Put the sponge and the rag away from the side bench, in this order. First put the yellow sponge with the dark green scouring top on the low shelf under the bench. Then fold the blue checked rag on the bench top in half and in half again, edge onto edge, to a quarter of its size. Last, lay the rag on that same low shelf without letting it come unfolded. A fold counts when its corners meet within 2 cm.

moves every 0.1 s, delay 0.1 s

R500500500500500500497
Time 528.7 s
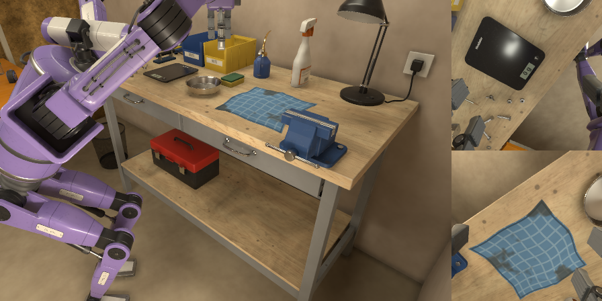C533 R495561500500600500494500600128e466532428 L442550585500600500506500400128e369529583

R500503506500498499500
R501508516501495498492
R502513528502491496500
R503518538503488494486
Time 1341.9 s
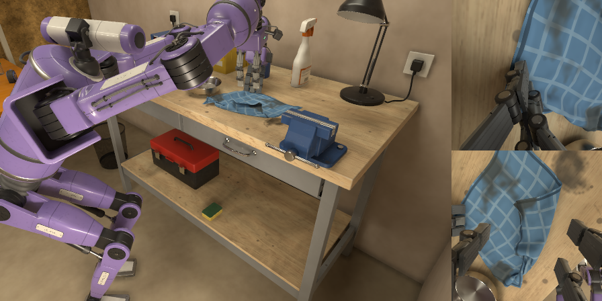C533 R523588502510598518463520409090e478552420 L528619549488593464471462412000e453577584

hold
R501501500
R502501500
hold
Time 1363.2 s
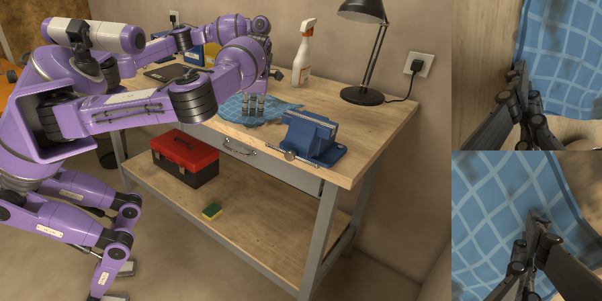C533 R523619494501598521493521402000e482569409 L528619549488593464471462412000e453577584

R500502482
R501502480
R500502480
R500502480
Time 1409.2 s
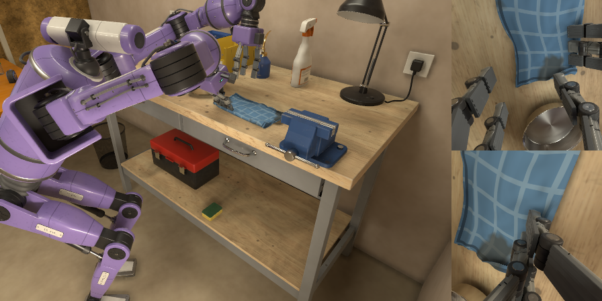C533 R499619510530590533440544434000e475551407 L515596534488598487437482425070e453563580

hold
hold
R500497499
R500489499
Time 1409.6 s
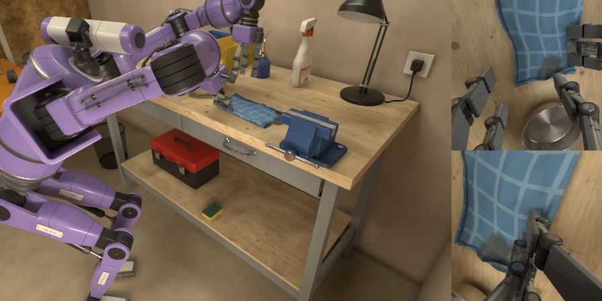C533 R499619510530590533440544434000e475551407 L515595534488598487437483425070e453563580

R503479498
R507474493
R518481480500501500500
R530493468e494505473
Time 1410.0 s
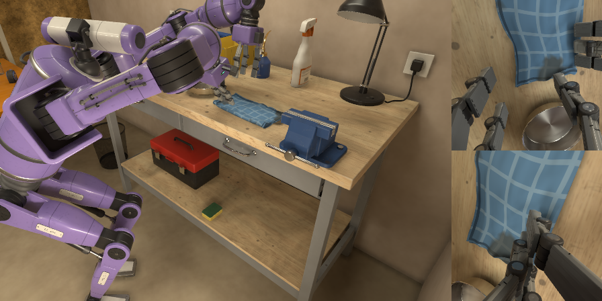C533 R500611509529590532439544434000e473548405 L515595534488598487437483425070e453563580

R536501461501501501500e494510470
R537502461e494511472
R536502461500501500500e494511475
R534502463500502500500e494509479
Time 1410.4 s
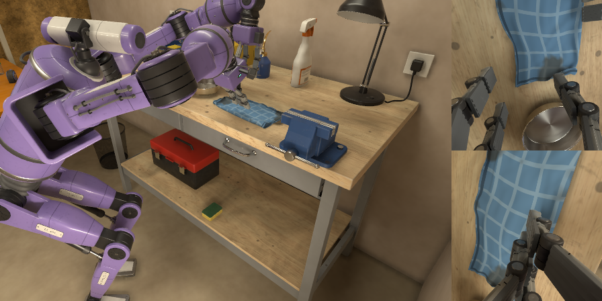C533 R515609493529590533438544435000e471552393 L515595534488598487437483425070e453563580

R524508473
R514513485
R506516495
R501515499
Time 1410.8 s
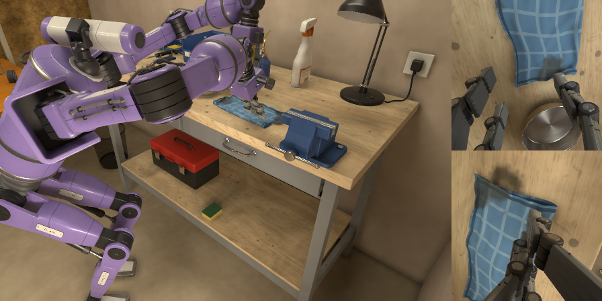C533 R526613481529590532437543436000e469556386 L515595533488598487437483425070e453563580

R499512500
R500509500
R500505501
hold
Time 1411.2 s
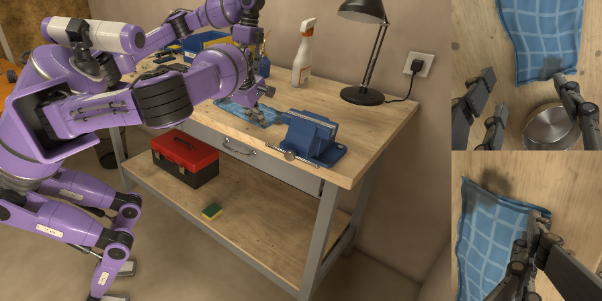C533 R526618480529590532437544436000e470558385 L515595534488598487437483425070e453563580

hold
R500501500
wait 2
R500501500
R500503500
hold
R500503500
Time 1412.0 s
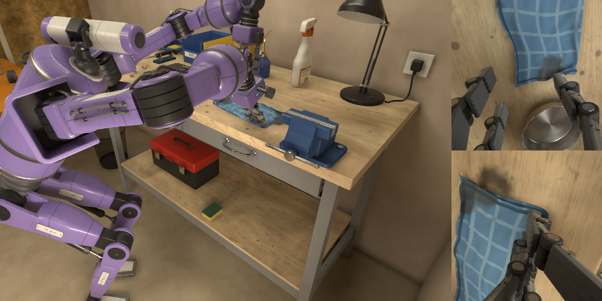C533 R526619481530590532437544436000e470559385 L515595534488598487437483425070e453563580

R500504500
hold
R500505500
hold
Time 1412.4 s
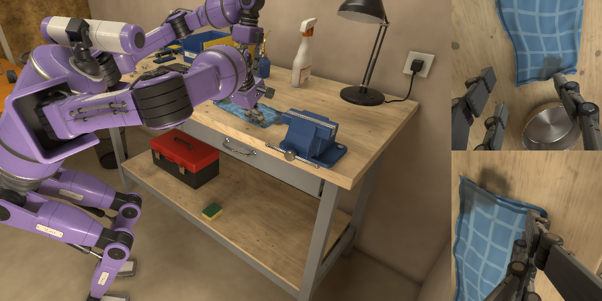C533 R526619480530590532437544436000e470559385 L515595534488598487437483425070e453563580

hold
hold
hold
hold
R500506500
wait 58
L507504490500500500492
L514508478499501501476
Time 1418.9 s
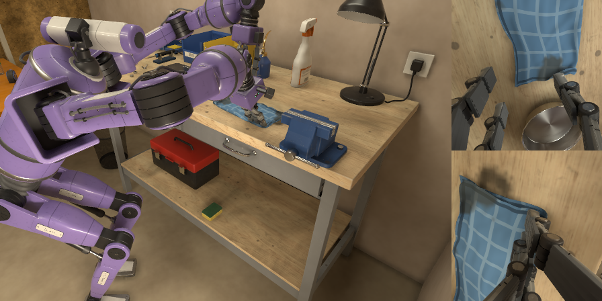C533 R526619481530590532437544436000e470559385 L515595534488598487437483425070e453563580

L520511466499502501500
L524513460499502501460
L525514457499502500500e525502464
L526514456498502500464
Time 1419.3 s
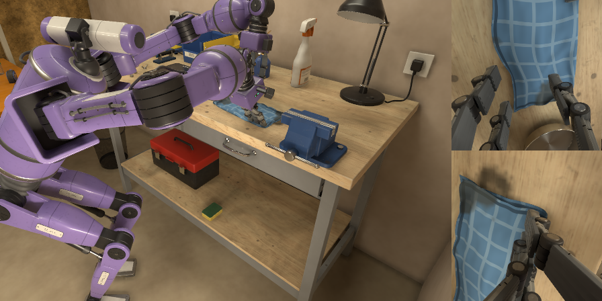C533 R526619481530590532437544436000e470559385 L523599520486598486435480426049e462565569

L526513456498502500500
L526515457499502500481
L524517460499502500500
L520518466
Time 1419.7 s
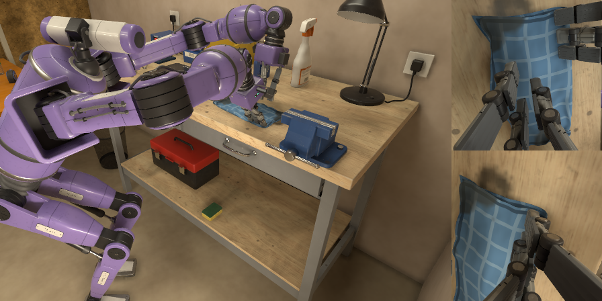C533 R526619481530590532437544436000e470559385 L534605501484598484433478429006e473567550

L512517479499500499500
L505515491
L502515498e500504504
R501505500 L501515498
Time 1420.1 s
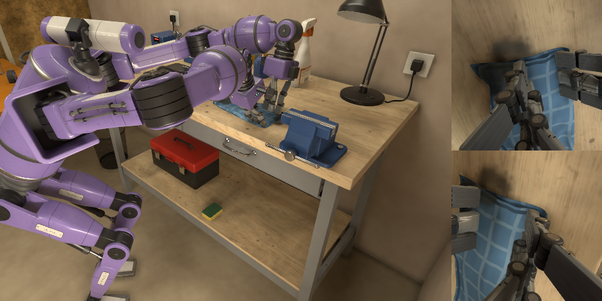C533 R526619481530590532437544436000e470559385 L540613491484597484432477430000e477571539

R501506500 L500512499
L500509500
L500505500
hold
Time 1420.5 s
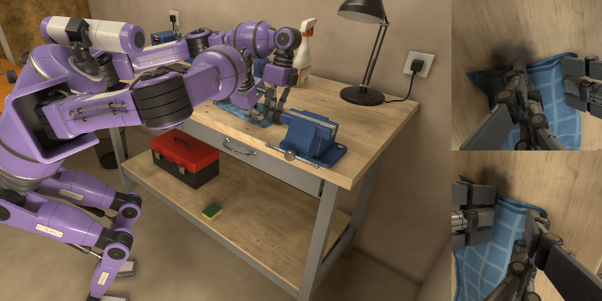C533 R526619481530590532437544436000e470559385 L539618490485597483432477430000e477573541

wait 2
L501502500
hold
L501503500
hold
L503503502501500499500
L506503505502500498500
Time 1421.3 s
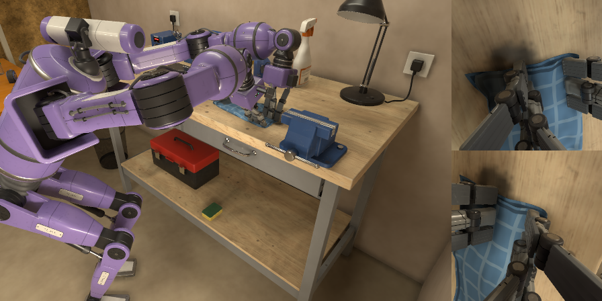C533 R526619481530590532437544436000e470559385 L539618490485597483432477430000e477573541

L509503508503500498500
L511502509504500497500
L512502510505500496500
L512502510505500496500
